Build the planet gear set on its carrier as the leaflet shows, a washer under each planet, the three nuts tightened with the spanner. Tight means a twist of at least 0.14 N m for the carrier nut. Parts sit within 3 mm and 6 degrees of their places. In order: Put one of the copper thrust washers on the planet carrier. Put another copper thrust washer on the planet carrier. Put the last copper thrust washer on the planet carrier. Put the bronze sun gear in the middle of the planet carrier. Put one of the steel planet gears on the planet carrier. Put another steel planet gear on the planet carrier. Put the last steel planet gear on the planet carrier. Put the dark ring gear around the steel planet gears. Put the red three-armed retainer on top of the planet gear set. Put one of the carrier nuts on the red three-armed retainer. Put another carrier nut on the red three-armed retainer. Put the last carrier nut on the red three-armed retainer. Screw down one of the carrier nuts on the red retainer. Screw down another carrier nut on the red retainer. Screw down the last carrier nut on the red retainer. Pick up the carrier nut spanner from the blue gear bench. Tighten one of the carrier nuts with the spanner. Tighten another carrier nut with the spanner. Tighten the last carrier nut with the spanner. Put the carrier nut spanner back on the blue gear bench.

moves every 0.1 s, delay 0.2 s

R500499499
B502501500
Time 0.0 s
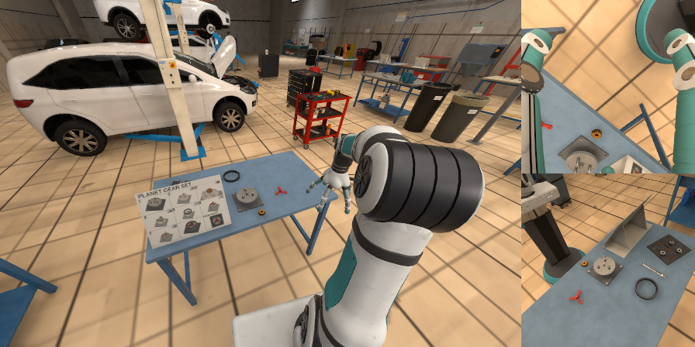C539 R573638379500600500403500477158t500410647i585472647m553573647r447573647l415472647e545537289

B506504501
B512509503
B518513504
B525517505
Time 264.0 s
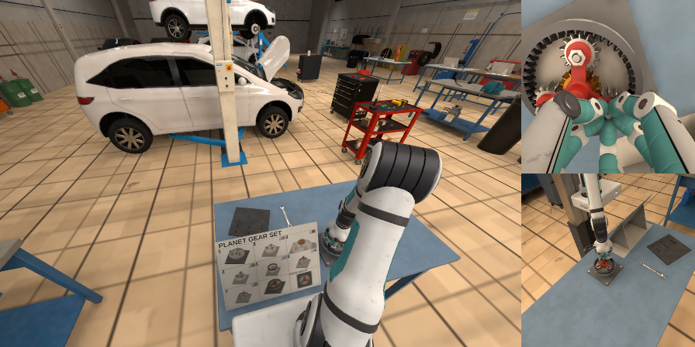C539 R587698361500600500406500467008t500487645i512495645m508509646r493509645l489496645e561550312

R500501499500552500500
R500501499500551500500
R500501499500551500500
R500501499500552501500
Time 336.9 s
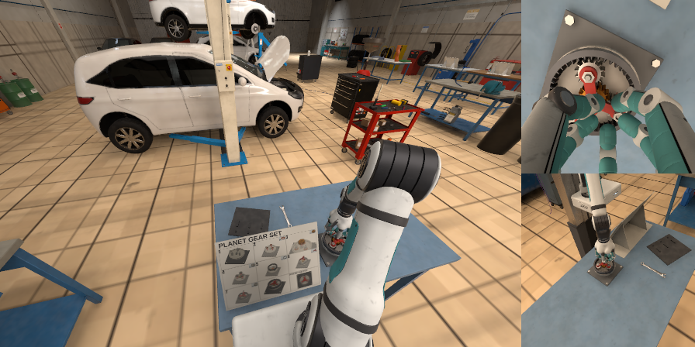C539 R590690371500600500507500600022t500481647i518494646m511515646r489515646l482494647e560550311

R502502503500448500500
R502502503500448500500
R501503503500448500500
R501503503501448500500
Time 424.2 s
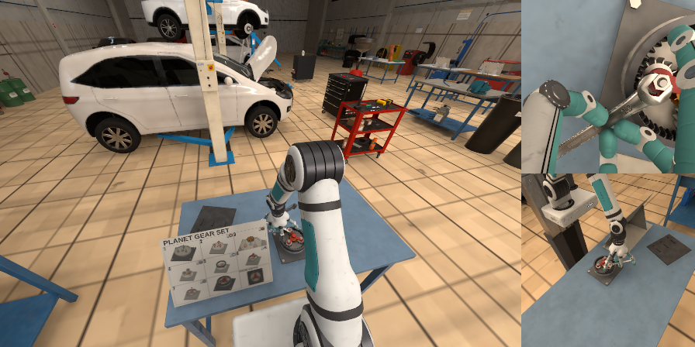C539 R524702384513598512458517411011t500486632i589471645m508511633r492511632l411471645e527555322

R505483498500507500500
R509488497500514500500
R511492497500517500500
R513494496500518500500
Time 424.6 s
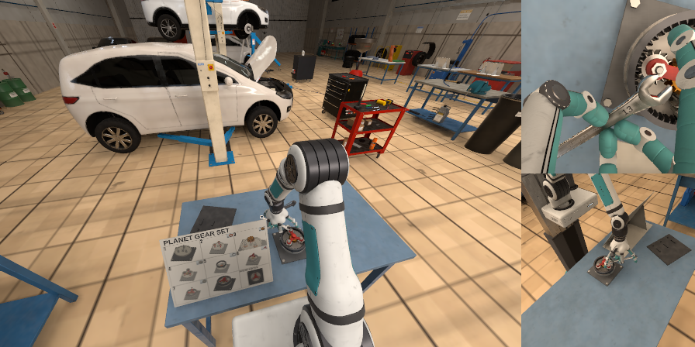C539 R523696384514598512455517412011t500486631i589471645m508511633r492511633l411471645e527552318

R514495495500518500500
R514495496500517500500
R513494496500517500500
R512493496500518500500
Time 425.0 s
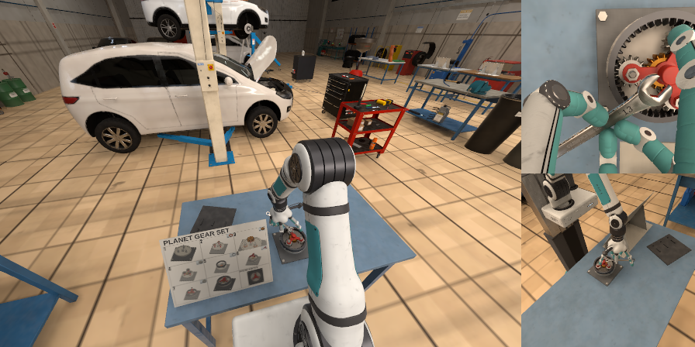C539 R529693383517598507431517430011t500486631i589471645m508511634r492511633l411471645e530550317

R512494496500518500500
R512495496500517500500m500495497
R512496496500517500500
R513497496500517500500
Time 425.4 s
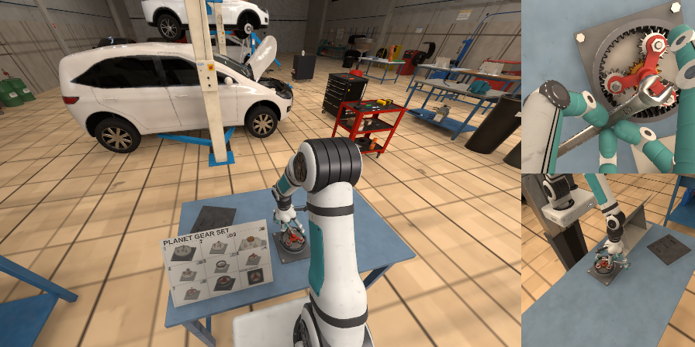C539 R533691381518598503416517448011t500486631i589471645m508511634r492511633l411471645e531550316

R514498496500517500500
R514498496500518500500
R513499496500518500500
R513500495500517500500
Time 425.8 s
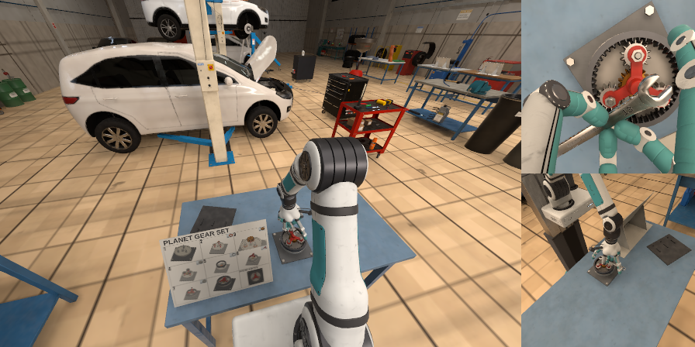C539 R539690380518598498405517475012t500486631i589471645m508511633r492511633l411471645e534550316

R514500495500517500500
R515501495500517500500
R515501495500517500500
R514501496500518500500t500506495
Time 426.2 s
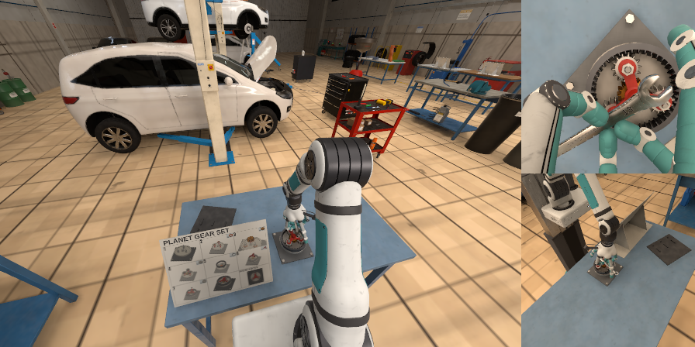C539 R545690378516598493401516502012t500486631i589471645m508511633r492511633l411471645e537550317

R513501496500518500500
R513502496500517500500
R512502496500515500500
R511502497500513500500
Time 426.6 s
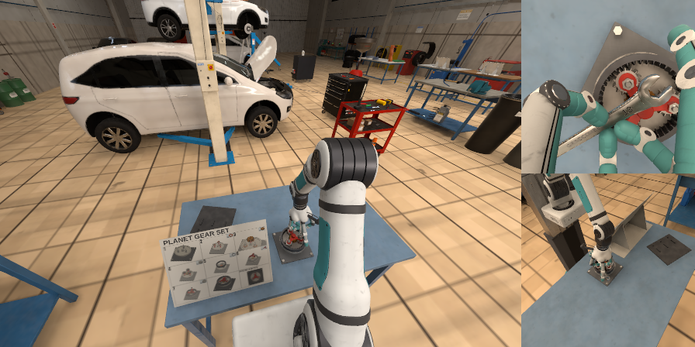C539 R550691376514598489405516525012t500486631i589471645m508511633r492511633l411471645e540551318

R506501498500508500500
hold
hold
hold
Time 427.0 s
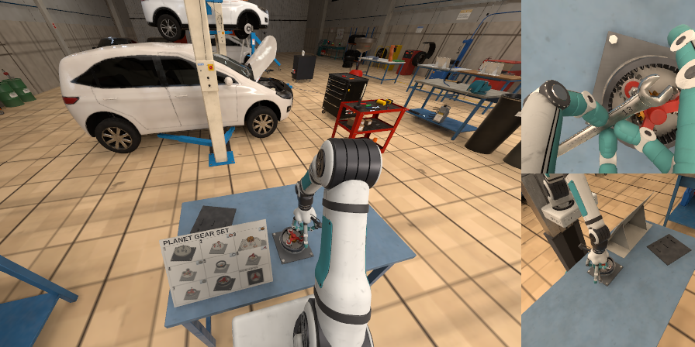C539 R554692375512598487411516543012t500486631i589471645m508511633r492511633l411471645e542552319

R501499499
R502501504
R504505513
R504509519
R504512519500499500500
